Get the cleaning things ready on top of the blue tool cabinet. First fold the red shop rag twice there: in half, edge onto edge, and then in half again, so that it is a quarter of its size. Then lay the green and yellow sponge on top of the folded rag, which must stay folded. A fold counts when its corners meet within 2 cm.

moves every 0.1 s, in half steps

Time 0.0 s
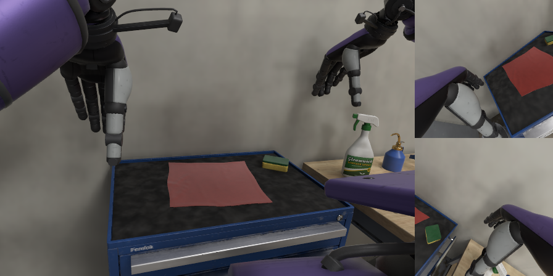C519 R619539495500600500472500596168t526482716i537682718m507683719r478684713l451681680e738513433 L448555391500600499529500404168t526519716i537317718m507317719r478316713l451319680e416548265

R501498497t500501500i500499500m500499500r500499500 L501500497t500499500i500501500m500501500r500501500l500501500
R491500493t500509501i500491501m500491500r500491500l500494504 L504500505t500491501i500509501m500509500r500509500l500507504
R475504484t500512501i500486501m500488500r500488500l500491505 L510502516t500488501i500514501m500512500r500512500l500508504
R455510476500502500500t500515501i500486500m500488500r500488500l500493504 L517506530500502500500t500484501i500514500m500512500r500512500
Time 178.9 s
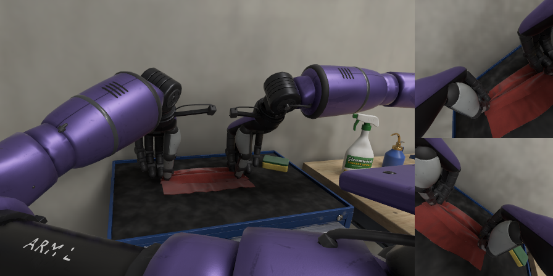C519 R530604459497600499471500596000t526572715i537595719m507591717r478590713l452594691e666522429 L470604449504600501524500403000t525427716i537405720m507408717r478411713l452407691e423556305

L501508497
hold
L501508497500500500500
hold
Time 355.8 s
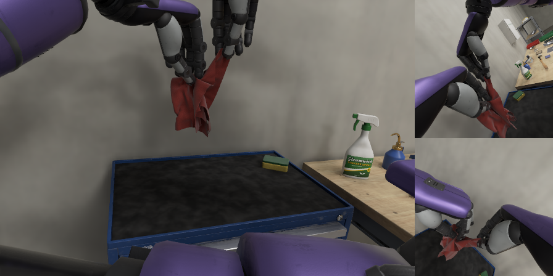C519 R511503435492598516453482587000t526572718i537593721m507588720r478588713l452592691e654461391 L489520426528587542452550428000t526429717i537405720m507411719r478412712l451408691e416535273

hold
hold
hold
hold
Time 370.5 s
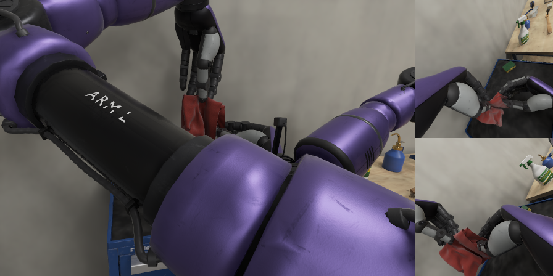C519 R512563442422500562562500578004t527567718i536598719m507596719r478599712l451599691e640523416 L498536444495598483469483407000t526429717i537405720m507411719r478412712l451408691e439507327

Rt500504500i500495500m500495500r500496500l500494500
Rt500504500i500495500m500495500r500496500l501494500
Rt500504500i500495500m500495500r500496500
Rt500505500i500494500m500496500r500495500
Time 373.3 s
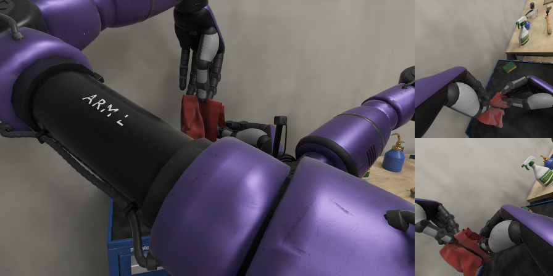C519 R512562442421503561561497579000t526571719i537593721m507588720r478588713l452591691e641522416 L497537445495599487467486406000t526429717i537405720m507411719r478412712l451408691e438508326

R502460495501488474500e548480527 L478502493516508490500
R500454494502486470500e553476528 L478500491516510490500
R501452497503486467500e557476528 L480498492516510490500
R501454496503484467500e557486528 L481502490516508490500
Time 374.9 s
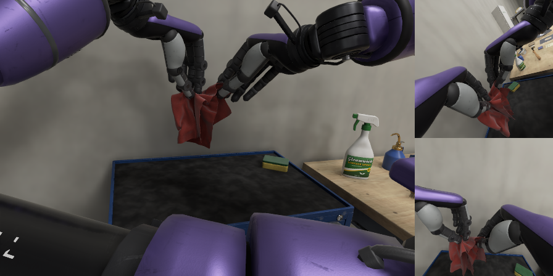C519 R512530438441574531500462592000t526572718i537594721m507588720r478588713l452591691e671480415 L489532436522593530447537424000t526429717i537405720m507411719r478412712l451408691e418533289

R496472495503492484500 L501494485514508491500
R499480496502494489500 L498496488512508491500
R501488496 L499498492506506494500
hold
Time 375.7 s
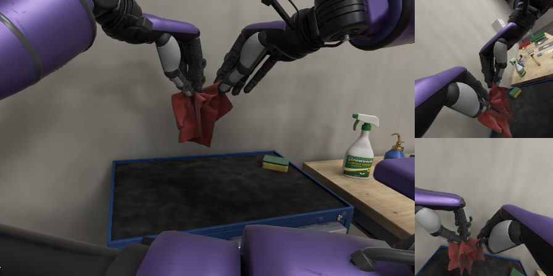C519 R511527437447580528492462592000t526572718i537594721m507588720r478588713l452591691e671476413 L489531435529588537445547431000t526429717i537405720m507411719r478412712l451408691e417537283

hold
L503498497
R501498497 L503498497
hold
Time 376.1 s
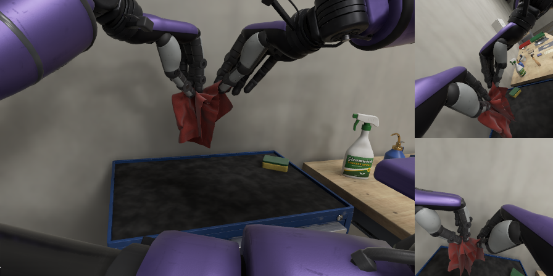C519 R511527437447580529492462592000t526572718i537594721m507588720r478588713l452591691e671476413 L489531435529588537445547431000t526429717i537405720m507411719r478412712l451408691e417537283

hold
hold
Lt502481493i499510495m501504497r500497501l500497501
Lt501498497i499498498m500492499r499488501l498488501
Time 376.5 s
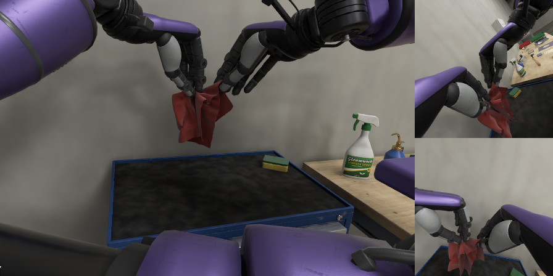C519 R511526437447580529492462592000t526572718i537594721m507588720r478588713l452591691e671476413 L489530435529588537445547431000t526429717i537405720m507410720r478411713l451408691e417537283

Lt500515500i500485501m501488498r500478501l500478501
Lt500521501i500485500m500479501r501485499l501485500
Lt499522503i500485501m500483501r501488499l501489499
Lt500510501i500494499r500493500l501493499
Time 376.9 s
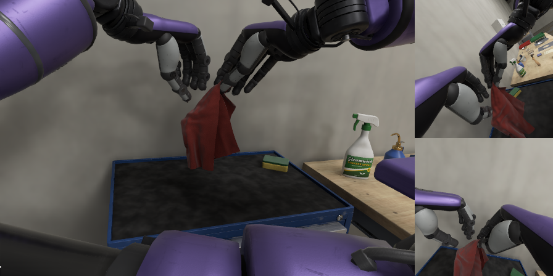C519 R511526437447580529492462592000t526572718i537594721m507588720r478588713l452591691e671476413 L489530435529588537445547431035t526449718i537387720m507388719r479390712l452387691e417537283

Li500498500
Lt500499500l500497500
hold
hold
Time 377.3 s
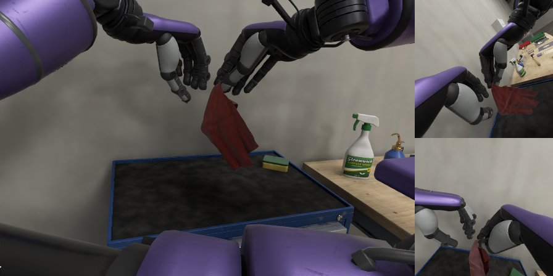C519 R511526437447580529492462592000t526572718i537594721m507588720r478588713l452591691e671476413 L489530435529588537445547431036t526449718i537387719m507387719r478386713l452382691e417537283

hold
hold
hold
hold
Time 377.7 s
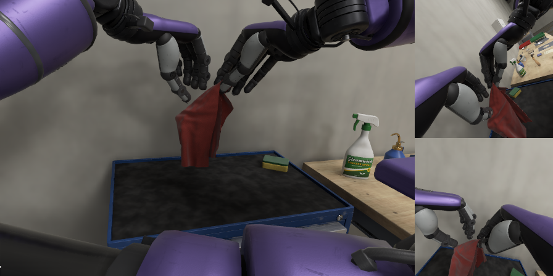C519 R511526437447580529492462592000t526572718i537594721m507588720r478588713l452591691e671476413 L489530435529588537445547431036t526449718i537387719m507387719r478386713l452382691e417537283

R501490497501498497500 L488494490
R501480496503496490500 L467488480e500496506
R499468492506492481500 L441486466499496496500
R498460488508490476500 L419490453495492491500
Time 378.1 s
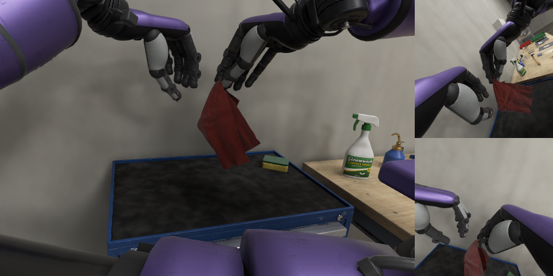C519 R512523437454584529484460590000t526572718i537594721m507588720r478588713l452591691e671474411 L481529430530588537447547430036t526449718i537387719m507387719r478386713l452382691e417537278

R496454489508488476500 L409500448491486486500
R497456491508488476500 L410514446487482481500
R498456494508490476500 L416526445484480480500
R497456492508490476500 L418534445485480482500e499506449
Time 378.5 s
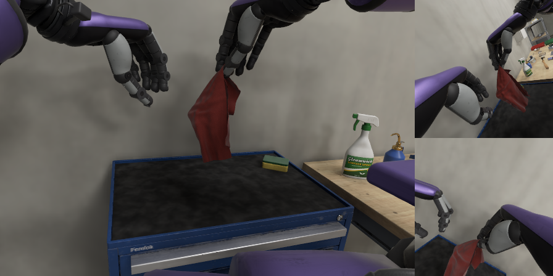C519 R512514436470591530468461587000t526572718i537594721m507588720r478588713l452591691e667467404 L462532419537586534463547420036t526449718i537387719m507387719r478386713l452382691e416539262

R497460491509490478500 L426538448486482484500e501502457
R499466492508490482500 L439536454486484486500
R501474496508492486500 L457536465488488490500
R501478497505494492500 L469530473492492495500
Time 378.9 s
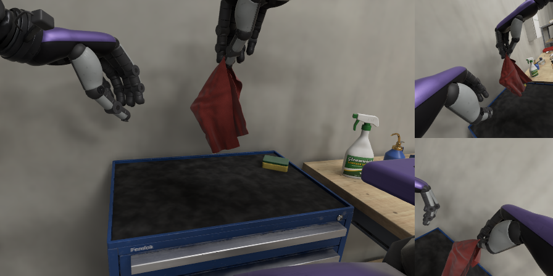C519 R512509435481593532458463583000t526572718i537594721m507588720r478588713l452591691e663463398 L451539411542585532477544413036t526449718i537387719m507387719r478386713l452382691e417539247

R501486496503496497500 L483518483495496498500
R502492495 L492504490
R503496497503500501500
hold
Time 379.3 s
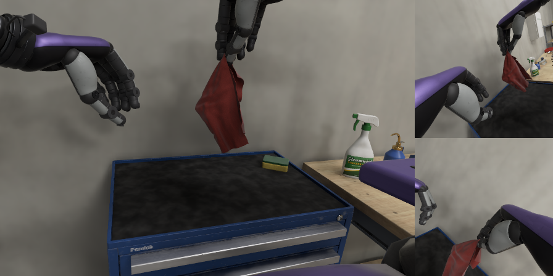C519 R512507435483593533455463581000t526572718i537594721m507588720r478588713l452591691e662462397 L449542409543584531479543412036t526449718i537387719m507387719r478386713l452382691e417539244

R501500497501500502500
R501500496
hold
L501498496
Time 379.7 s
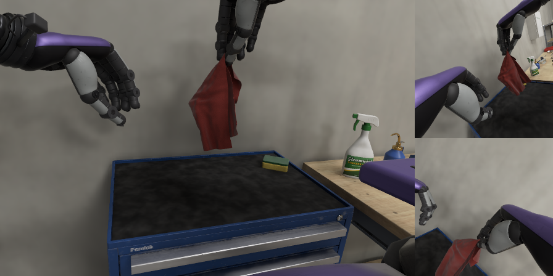C519 R512507435482593533456462581000t526572718i537594721m507588720r478588713l452591691e663462398 L449542409543585531479543412036t526449718i537387719m507387719r478386713l452382691e417539244

L499498496
hold
hold
R501498497
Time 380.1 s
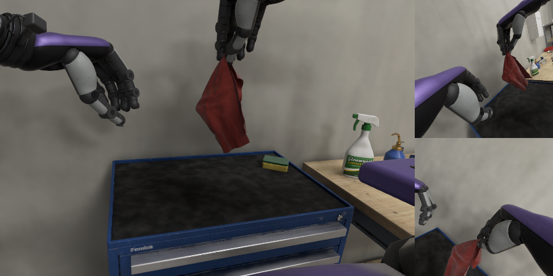C519 R512507435482593533456462581000t526572718i537594721m507588720r478588713l452591691e663462398 L448542409543585531479543412036t526449718i537387719m507387719r478386713l452382691e417539244

hold
hold
hold
hold
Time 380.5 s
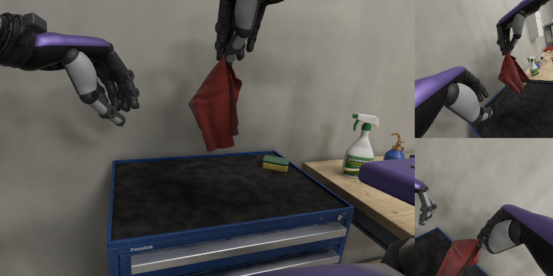C519 R512507435482593533456462581000t526572718i537594721m507588720r478588713l452591691e663462398 L448542409543585531479543412036t526449718i537387719m507387719r478386713l452382691e417539244

hold
hold
hold
hold
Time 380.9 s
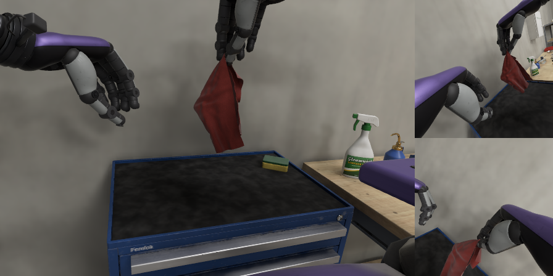C519 R512507435482593533456462581000t526572718i537594721m507588720r478588713l452591691e663462398 L448542409543585531479543412036t526449718i537387719m507387719r478386713l452382691e417539244

hold
hold
hold
hold
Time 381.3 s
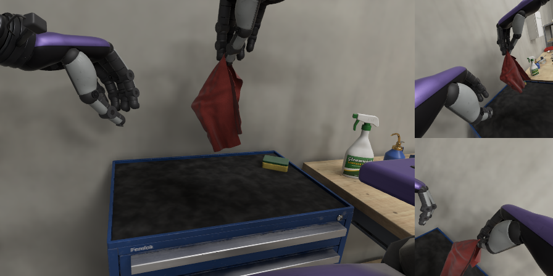C519 R512507435482593533456462581000t526572718i537594721m507588720r478588713l452591691e663462398 L448542409543585531479543412036t526449718i537387719m507387719r478386713l452382691e417539244

hold
hold
hold
hold
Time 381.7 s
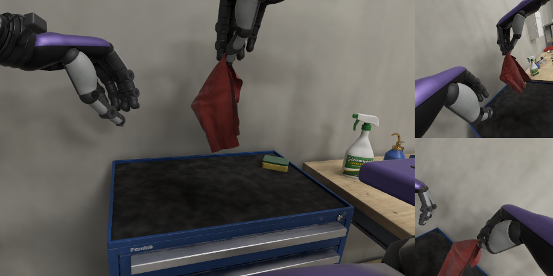C519 R512507435482593533456462581000t526572718i537594721m507588720r478588713l452591691e663462398 L448542409543585531479543412036t526449718i537387719m507387719r478386713l452382691e417539244

hold
hold
hold
hold
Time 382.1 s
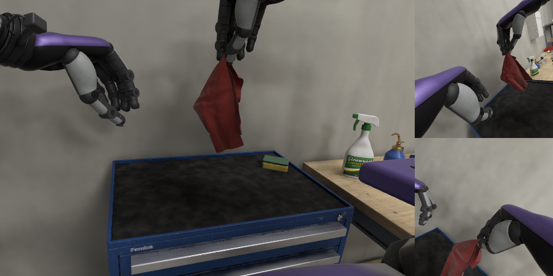C519 R512507435482593533456462581000t526572718i537594721m507588720r478588713l452591691e663462398 L448542409543585531479543412036t526449718i537387719m507387719r478386713l452382691e417539244

hold
hold
hold
hold
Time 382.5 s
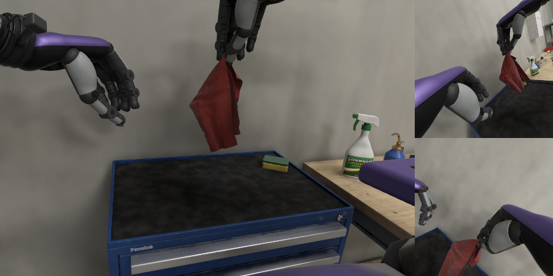C519 R512507435482593533456462581000t526572718i537594721m507588720r478588713l452591691e663462398 L448542409543585531479543412036t526449718i537387719m507387719r478386713l452382691e417539244

hold
hold
hold
hold
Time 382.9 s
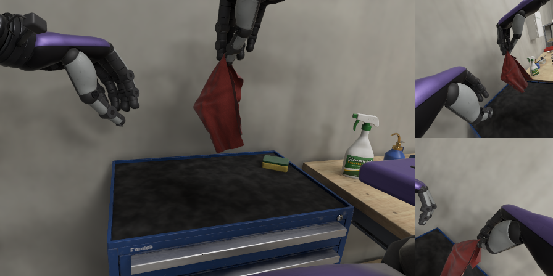C519 R512507435482593533456462581000t526572718i537594721m507588720r478588713l452591691e663462398 L448542409543585531479543412036t526449718i537387719m507387719r478386713l452382691e417539244

hold
hold
hold
hold
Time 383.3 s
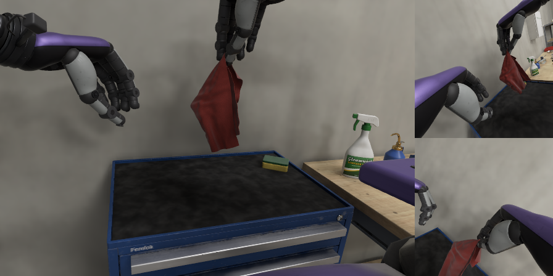C519 R512507435482593533456462581000t526572718i537594721m507588720r478588713l452591691e663462398 L448542409543585531479543412036t526449718i537387719m507387719r478386713l452382691e417539244

hold
hold
hold
hold
